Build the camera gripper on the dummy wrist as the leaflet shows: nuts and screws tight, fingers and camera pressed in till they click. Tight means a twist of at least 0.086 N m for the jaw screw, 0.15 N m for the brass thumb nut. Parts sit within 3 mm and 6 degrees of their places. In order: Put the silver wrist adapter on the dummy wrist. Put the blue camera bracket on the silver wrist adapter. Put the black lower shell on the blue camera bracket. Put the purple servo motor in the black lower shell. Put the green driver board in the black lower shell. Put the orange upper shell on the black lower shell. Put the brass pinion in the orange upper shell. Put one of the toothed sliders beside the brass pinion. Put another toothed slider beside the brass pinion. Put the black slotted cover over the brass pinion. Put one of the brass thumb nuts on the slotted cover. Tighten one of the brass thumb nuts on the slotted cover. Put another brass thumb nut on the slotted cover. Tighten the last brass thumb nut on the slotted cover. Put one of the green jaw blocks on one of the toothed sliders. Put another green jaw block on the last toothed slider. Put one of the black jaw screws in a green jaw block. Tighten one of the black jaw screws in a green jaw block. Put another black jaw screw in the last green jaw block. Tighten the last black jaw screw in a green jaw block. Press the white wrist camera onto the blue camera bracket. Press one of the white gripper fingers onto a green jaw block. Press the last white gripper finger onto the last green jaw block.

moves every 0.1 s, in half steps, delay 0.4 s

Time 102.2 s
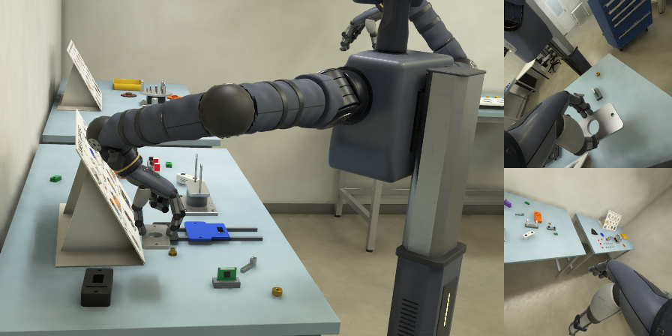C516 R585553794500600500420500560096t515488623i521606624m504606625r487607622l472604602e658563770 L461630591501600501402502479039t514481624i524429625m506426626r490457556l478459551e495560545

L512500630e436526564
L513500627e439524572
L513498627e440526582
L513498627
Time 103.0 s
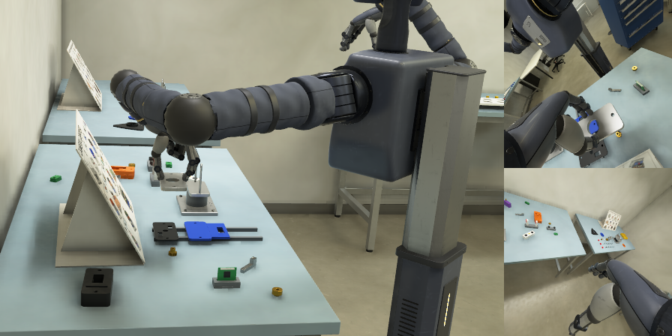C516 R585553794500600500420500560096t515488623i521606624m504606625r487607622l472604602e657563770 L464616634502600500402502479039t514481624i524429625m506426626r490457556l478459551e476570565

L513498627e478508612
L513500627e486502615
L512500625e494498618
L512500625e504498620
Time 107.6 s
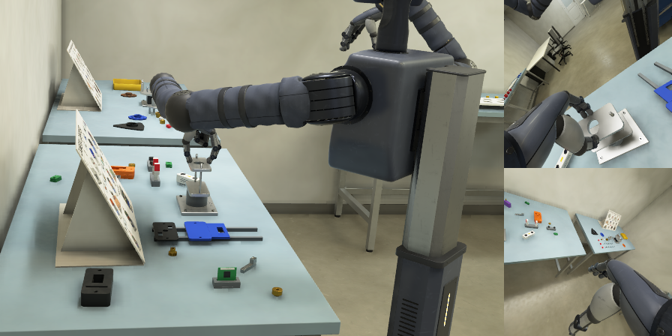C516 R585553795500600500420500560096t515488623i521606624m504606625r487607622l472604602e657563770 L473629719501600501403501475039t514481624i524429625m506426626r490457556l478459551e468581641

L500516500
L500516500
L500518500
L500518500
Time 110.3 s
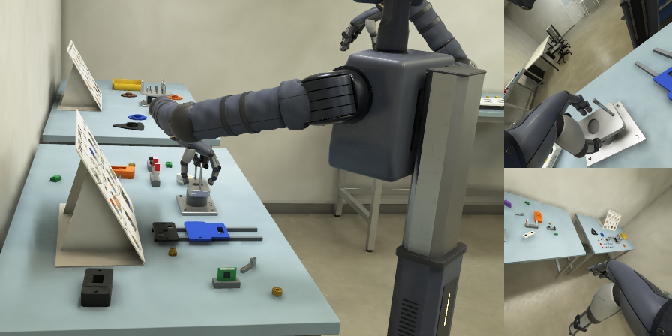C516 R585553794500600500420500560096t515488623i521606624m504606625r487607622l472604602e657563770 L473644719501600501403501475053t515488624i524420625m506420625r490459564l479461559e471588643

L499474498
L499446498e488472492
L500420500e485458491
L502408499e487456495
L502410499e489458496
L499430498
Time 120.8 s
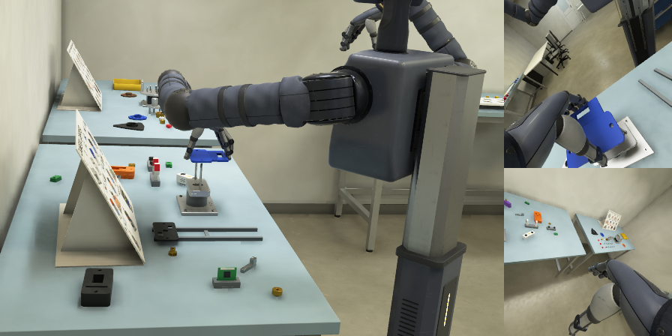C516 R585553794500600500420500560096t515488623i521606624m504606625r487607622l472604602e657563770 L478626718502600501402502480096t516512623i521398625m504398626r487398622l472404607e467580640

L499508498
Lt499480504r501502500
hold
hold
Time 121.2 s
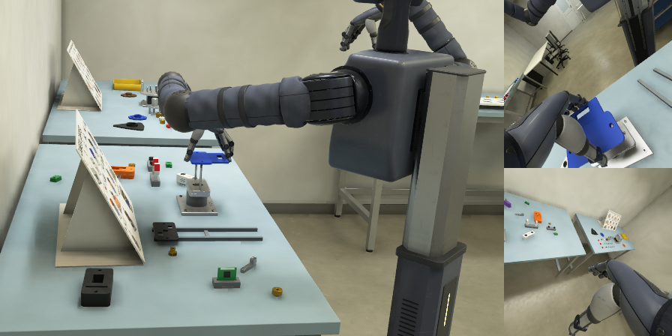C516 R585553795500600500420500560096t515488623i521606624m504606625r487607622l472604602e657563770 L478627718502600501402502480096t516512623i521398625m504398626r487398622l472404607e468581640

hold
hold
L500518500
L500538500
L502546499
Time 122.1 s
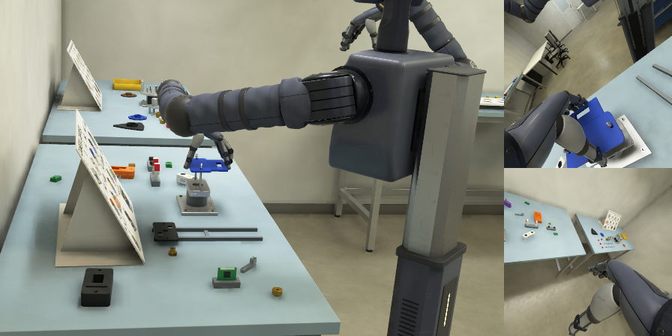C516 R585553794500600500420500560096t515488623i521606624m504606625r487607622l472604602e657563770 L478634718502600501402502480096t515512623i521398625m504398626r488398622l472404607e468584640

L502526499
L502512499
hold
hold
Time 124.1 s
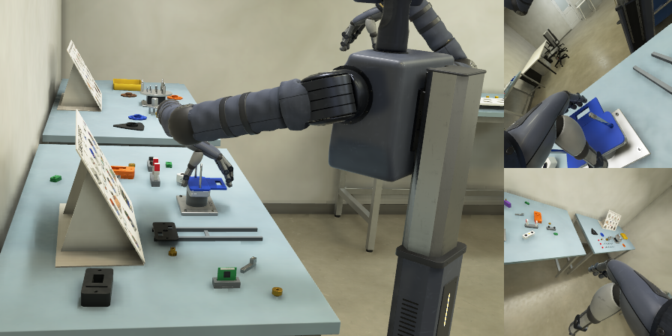C516 R585553794500600500420500560096t515488623i521606624m504606625r487607622l472604602e657563770 L479646718502600501402502480096t515516622i521391623m504391624r488390620l472396603e470589641

L500460500l501500500
L499430498
L499406498
L500402500l500501500e487452499
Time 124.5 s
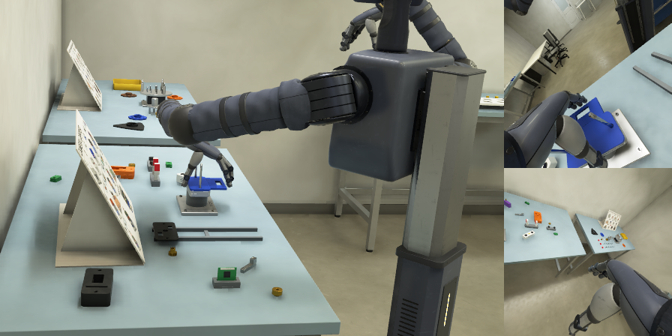C516 R585553794500600500420500560096t515488623i521606624m504606625r487607622l472604602e657563770 L479645718502600501402502480096t515516622i521391623m504391624r488390620l471392600e470589641

L500414500498500501500l499500500
L500442500
L500474500
Ll500501500
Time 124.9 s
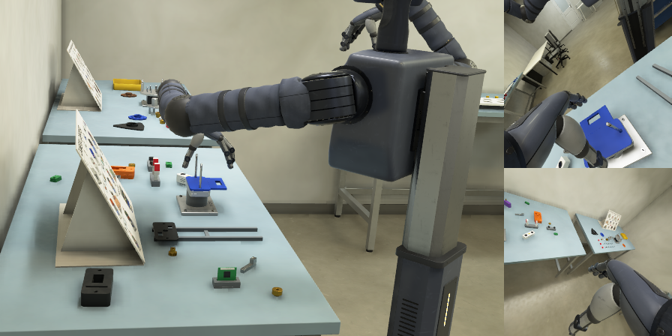C516 R585553794500600500420500560096t515488623i521606624m504606625r487607622l472604602e657563770 L478629718502600501402502480096t515516622i521391623m504391624r488390620l472392600e468583640

hold
hold
hold
Lt500499500i501501500r500508502l501501501
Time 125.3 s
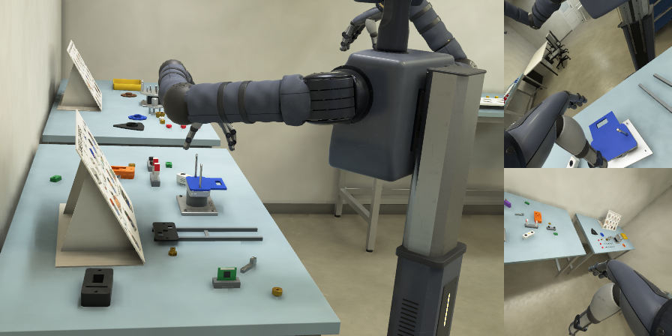C516 R585553795500600500420500560096t515488623i521606624m504606625r487607622l472604602e657563770 L479619718502600500402502480096t515516622i521391623m504391624r488390620l471393600e467577640

Lt500498501i502502501m501501501r500538498l502520507
Lt500497501i502502501m502503501r501565473l505553500
Lr502557452l507565473
Lr502530450l506546456
Lr501507471l502517463
Lr501500489l500501481
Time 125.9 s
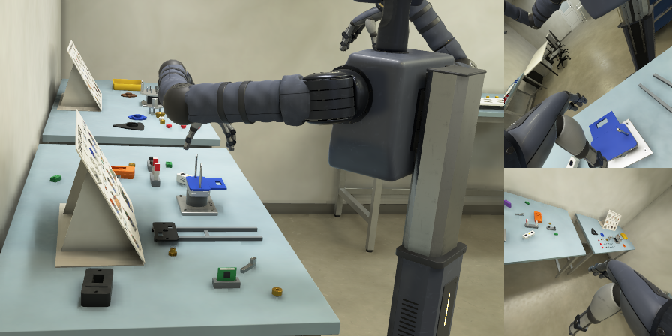C516 R585553794500600500420500560096t515488623i521606624m504606625r487607622l472604602e657563770 L478619718502600500402502480096t515515622i522392623m504391624r488403622l472398603e467577640

Lr500500498
Lr500500498l500499497
Lr500500499
hold
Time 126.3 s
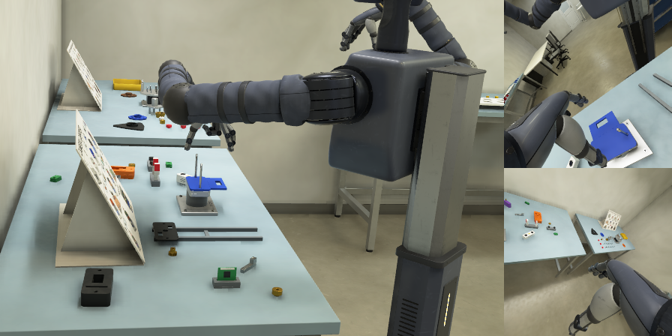C516 R585553794500600500420500560096t515488623i521606624m504606625r487607622l472604602e657563770 L478619718502600500402502480096t515512623i523394624m506393625r490460570l479462567e467577640

L500496500t500492502i500507502m500504501l501500499
L500470500t500483502i500516502m500513501
L499438498m500513500
L495412483500490500500t500495500i500510500m500511500
L488404462500476500500t500498499i501502499e477458447
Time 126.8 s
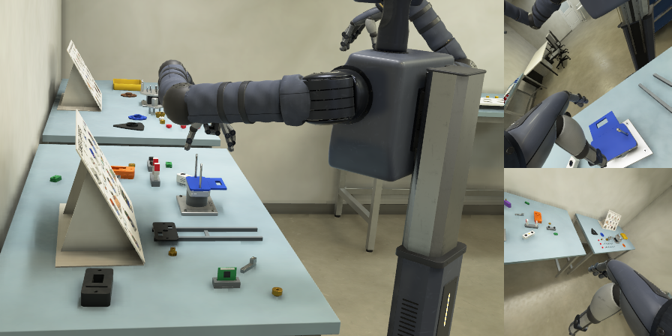C516 R585553794500600500420500560096t515488623i521606624m504606625r487607622l472604602e657563770 L478619718502600500402502480096t515512623i523394624m506393625r490460566l478461560e467577640

L476430428500458500500t500499500i500498500m500501500e469472398
L466468401500442500500t500489500i500502500m500504500r500500499l500500499e472490353
L463494388499432498500t500499500i500501500m500502500r499500500l500500501
L465500387499430498500r500500501l500500501
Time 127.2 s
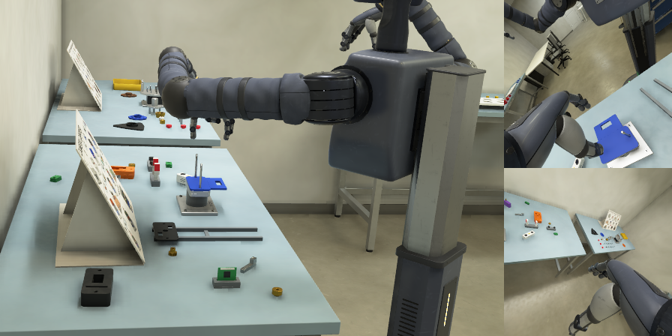C516 R585553795500600500420500560096t515488623i521606624m504606625r487607622l472604602e657563770 L478608717502600500403502477074t515497625i523410626m506407625r490460566l479461559e466572639

L465500389499432498500r500500501
L464500391499432498500
L464500391499432498500
L465500389500432500500l500500499
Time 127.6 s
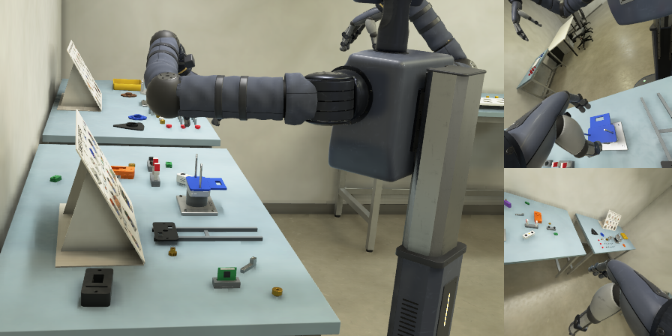C516 R585553794500600500420500560096t515488623i521606624m504606625r487607622l472604602e657563770 L472599698501600500419501441066t515491625i523411626m506411626r490460566l479461559e461569611

L464500389500432500500
L464502389497432499500
L464500389497432499500
L464500391498432501500
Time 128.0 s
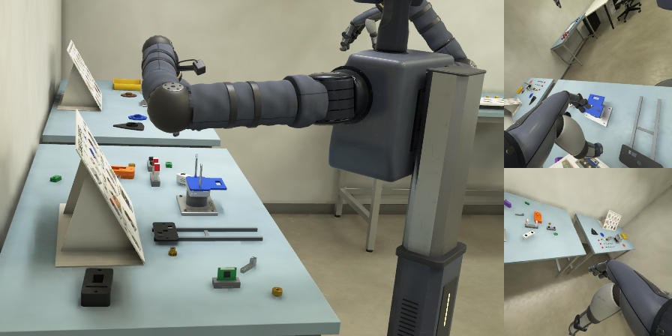C516 R585553795500600500420500560096t515488623i521606624m504606625r487607622l472604602e657563770 L465599674501600501458502409070t515496624i524411626m506411626r490460567l479461560e468568578

L464500391500432500500
L464500389500432500500e590482435
L464500389497432499500
L464500391497432499500
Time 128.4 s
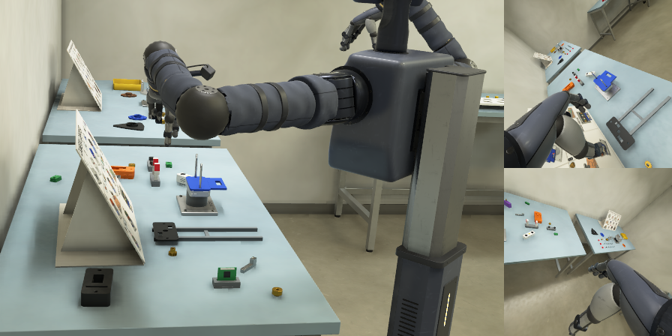C516 R585553794500600500420500560096t515488623i521606624m504606625r487607622l472604602e657563770 L457599650501600501508501400070t515496624i524411626m506411626r490460567l478461559e486563553

L464502389497432499500
L464500391498432501500
L464498391498432501500e555490481
L464500391498432501500
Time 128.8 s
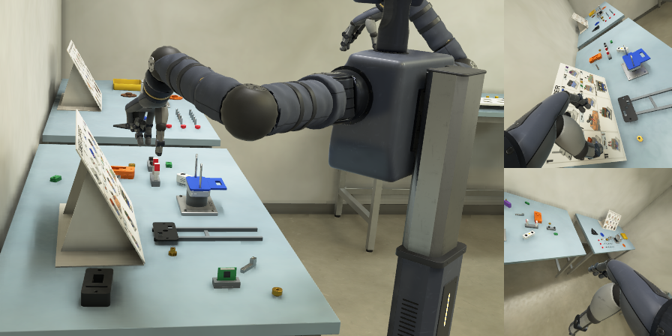C516 R585553794500600500420500560096t515488623i521606624m504606625r487607622l472604602e657563770 L450599626501600502556501417070t515496624i524411626m506411626r490460567l478461559e506559539

L464502389498432501500
L462506392497434499500
L468532405497442499500
L474568424498452501500e504502498
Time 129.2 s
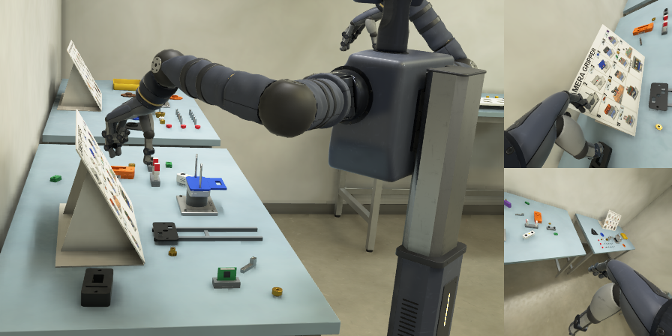C516 R585553794500600500420500560096t515488623i521606624m504606625r487607622l472604602e657563770 L443599603500600501589500455070t515496624i524411626m506411626r490460567l478461559e520555533

L484600457500470500500
L494620485
L500630500
L501628502
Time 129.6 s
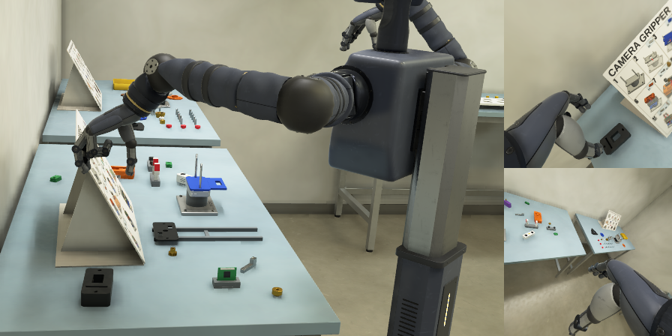C516 R585553794500600500420500560096t515488623i521606624m504606625r487607622l472604602e657563770 L436602580500600501600500501070t515496624i524411626m506411626r490460567l478461559e526553532

L501616502
L501600502
L501572502e473520507
L501546502
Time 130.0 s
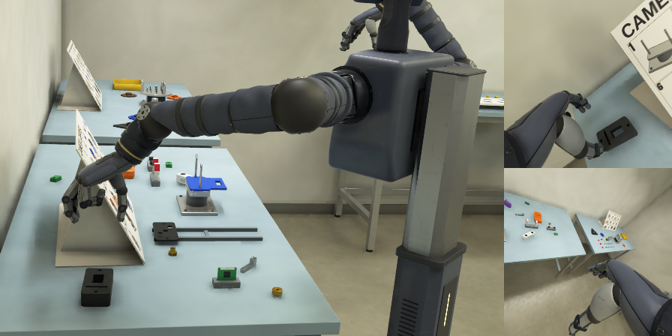C516 R585553794500600500420500560096t515488623i521606624m504606625r487607622l472604602e657563770 L434626574501600501599499514070t515496624i524411626m506411626r490460567l478461559e522554533

L501520502
L502506499498500501500
hold
L500500500
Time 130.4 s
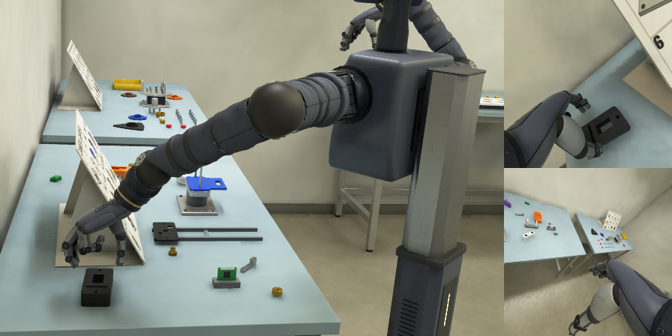C516 R585553794500600500420500560096t515488623i521606624m504606625r487607622l472604602e657563770 L434647574501600501599499514070t515496624i524411626m506411626r490460567l478461559e514558535

hold
hold
hold
L502514504
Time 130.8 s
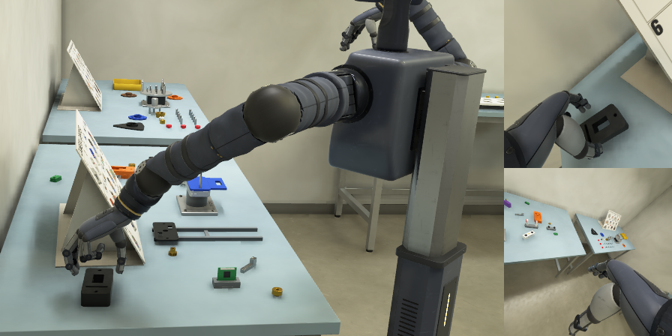C516 R585553794500600500420500560096t515488623i521606624m504606625r487607622l472604602e657563770 L434650574500600500599500514070t515496624i524411626m506411626r490460567l478461559e513558535

L502528506
L502530504
L500524500
L500520500
L500518500
L500510500
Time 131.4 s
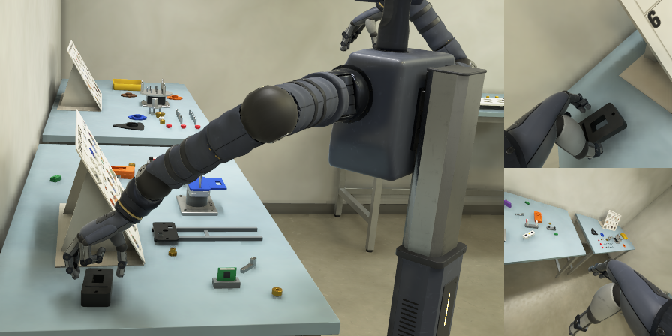C516 R585553794500600500420500560096t515488623i521606624m504606625r487607622l472604602e657563770 L434653575500600500599500514070t515496624i524411626m506411626r490460567l478461559e511559536

L500504500
hold
hold
Lt500495500i500504500m500504500
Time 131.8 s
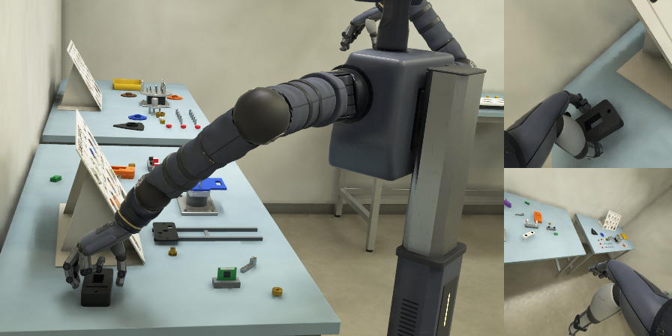C516 R585553794500600500420500560096t515488623i521606624m504606625r487607622l472604602e657563770 L434657575500600500599500514070t515496624i524411626m506411626r490460567l478461559e508560537

Lt500494500m500505500
Li500504500m500505500
Lt500495500i500505500m500505500
Lt500495500m500505500
Li500505500m500505500
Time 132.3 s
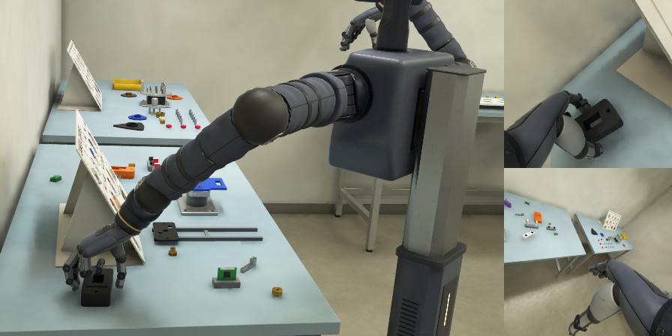C516 R585553794500600500420500560096t515488623i521606624m504606625r487607622l472604602e657563770 L434658575500600500599500514069t515495624i524411626m506411626r490460567l478461559e508560537

Lt500496500i500505500m500505500
Lt500501500i500505500m500500499
Lt501493500i500502500m500503499r500500499
Lt501485498i499505499m500506498r500500497l501499498
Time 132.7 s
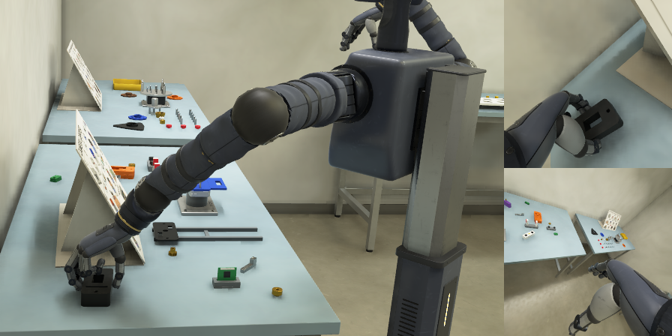C516 R585553794500600500420500560096t515488623i521606624m504606625r487607622l472604602e657563770 L434658575500600500599500514056t515488624i524418626m506418626r490460567l478461559e508560537

Lt502477497i499508499m500510498
Lt501479497i499509499r500500497l501499497
Lt501479497i499511499m500512498r500500497
Lr500500497l500500498
Lr500500497l500500498
